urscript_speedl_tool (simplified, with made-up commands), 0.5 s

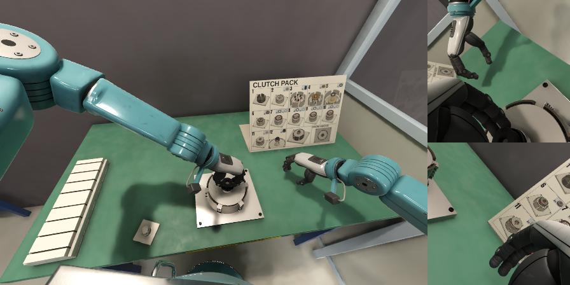R 283 478 282, -5 99 10, -43 -11 89, 40, tips 15 19 124, 23 74 125, 7 74 125. L 45 444 234, -1 100 0, -98 0 -22, 27, tips 14 -24 124, 24 -65 125, 7 -68 126. Base. Camera 545, 0 74 68, 100 0 0

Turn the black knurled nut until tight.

right: speedl(in_tool([0.000, 0.000, 0.000, 0.00, 0.00, 0.00]), a=5)
right: rq_move(148)
right: set_thumb([0.000, 0.000, 0.000])
right: set_index([0.000, 0.000, 0.000])
right: set_middle([0.000, 0.000, 0.000])
left: speedl(in_tool([-0.006, -0.004, -0.005, 0.03, -0.02, 0.44]), a=5)
left: rq_move(222)
left: set_thumb([0.000, 0.000, 0.000])
left: set_index([0.000, 0.000, 0.000])
left: set_middle([0.000, 0.000, 0.000])
set_base([0.000, 0.000, 0.000])
